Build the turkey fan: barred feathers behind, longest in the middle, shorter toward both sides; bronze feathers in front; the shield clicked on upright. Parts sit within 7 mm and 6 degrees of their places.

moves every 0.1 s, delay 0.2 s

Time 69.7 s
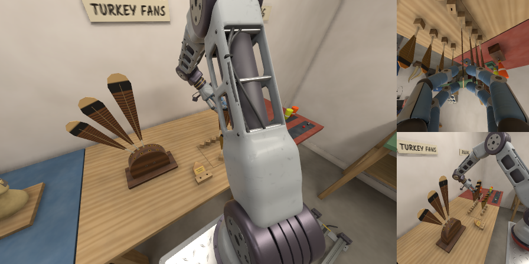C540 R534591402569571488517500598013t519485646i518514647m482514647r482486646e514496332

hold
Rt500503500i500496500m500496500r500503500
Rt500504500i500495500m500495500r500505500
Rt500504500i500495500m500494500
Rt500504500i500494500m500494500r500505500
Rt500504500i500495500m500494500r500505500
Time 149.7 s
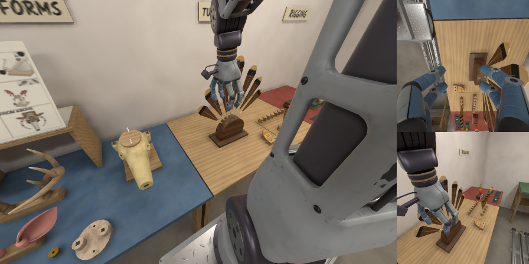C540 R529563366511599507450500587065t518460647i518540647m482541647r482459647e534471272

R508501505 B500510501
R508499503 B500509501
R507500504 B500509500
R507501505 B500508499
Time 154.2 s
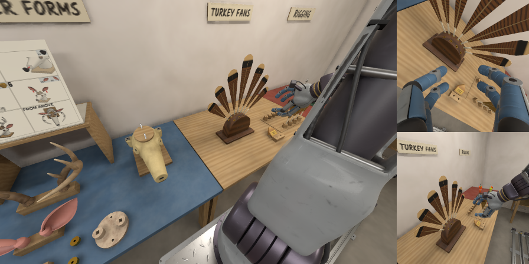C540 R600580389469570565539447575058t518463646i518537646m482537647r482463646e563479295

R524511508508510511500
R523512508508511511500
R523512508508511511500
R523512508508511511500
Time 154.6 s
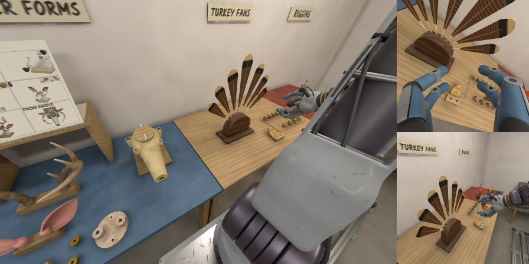C540 R610584393470556577559447562058t518463646i518537646m482537647r482463646e574484299

R523513507508511511500
R522512507508511511500
R521511508508511511500
R521511508508511511500
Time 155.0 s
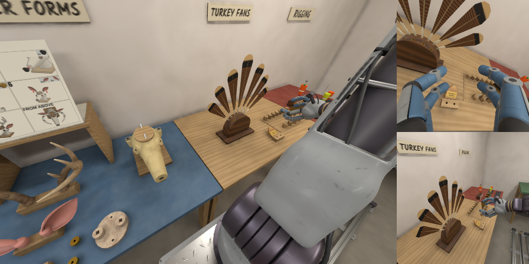C540 R620589396475542587576453545058t518463646i518537646m482537647r482463646e585491304

R520512509508511511500
R519512509508511511500
R519513509508511511500
R519513509508511511500
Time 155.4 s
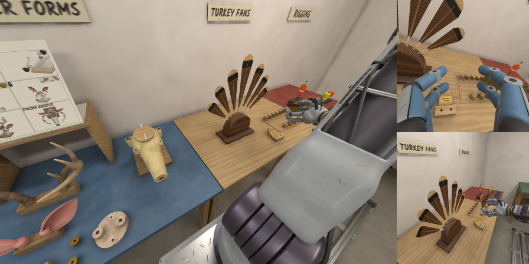C540 R630593400484528595589462527058t518463646i518537646m482537647r482463646e593498308

R519513509508511511500
R520512509508511511500
R520512508508511511500
R519512509508512511500
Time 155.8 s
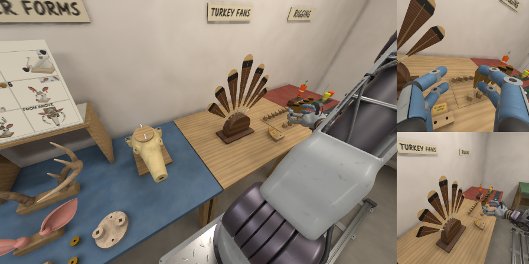C540 R639598404495515599597476508058t518463646i518537646m482537647r482463646e600507313

R519512511508512511500
R520513517508511510500
R521513523507510509500
R515511529504506506500
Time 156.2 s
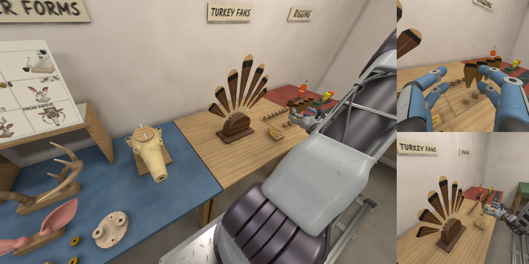C540 R648603409510504599599492490058t518463646i518537646m482537647r482463646e605516318

R508507529502503503500
R503505524
R501504516
R500502508
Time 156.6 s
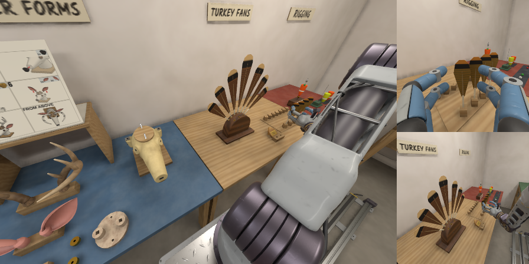C540 R653607420518500598598501482058t518463646i518537646m482537647r482463646e606525326

hold
hold
hold
hold
hold
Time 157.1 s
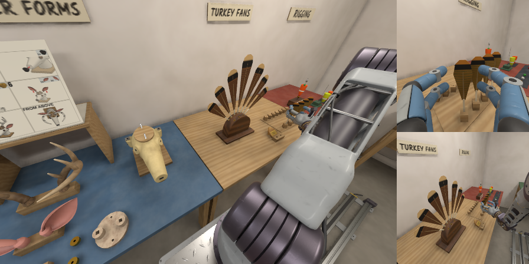C540 R654608423518500598598501482058t518463646i518537646m482537647r482463646e605527329

hold
R501500503t500503500i500497500m500497500r500503500
R501501505t500506499i500492499m500492499r500508499
R501502508t500501500i500499500m500499500r500501500
R501502510t500502500i500497500m500496500r500503500
R501501511t500499501i500502501m500502501r500498501
R501501510m500501500
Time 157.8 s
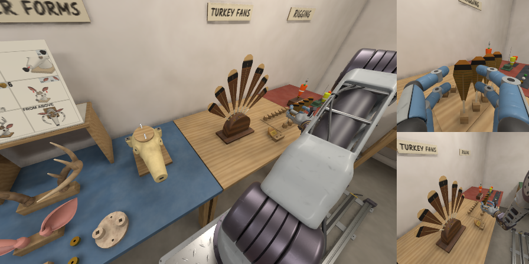C540 R654608425518500598598501482049t518467646i518532646m482532646r482468646e605528330

R501501510m500502500r500499500
R501501508
R501501505
R502500503
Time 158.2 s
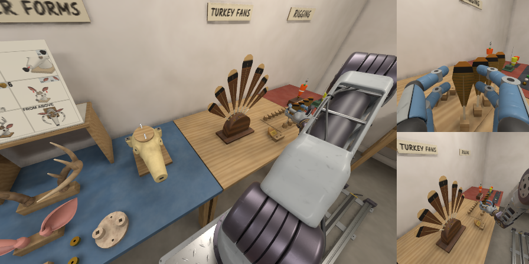C540 R654609430518500598598500482052t518466647i518534647m482533647r482466647e605530332

R501500502
hold
hold
hold
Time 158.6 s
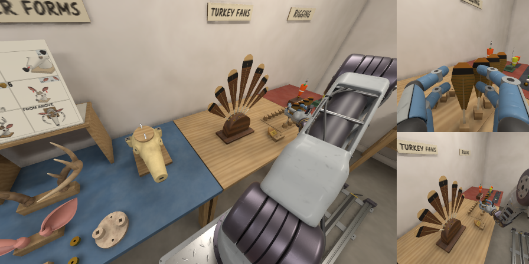C540 R655609432518500598598501482052t518466647i518534647m482534647r482466646e604531333

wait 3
R500500498t500502500i500498500m500498500r500501500
R500500497t500506499i500493499m500493499r500507499
R500500497t500502500i500499500m500499500r500501500
R500500498i500499500
Rt500498500i500502500m500502500
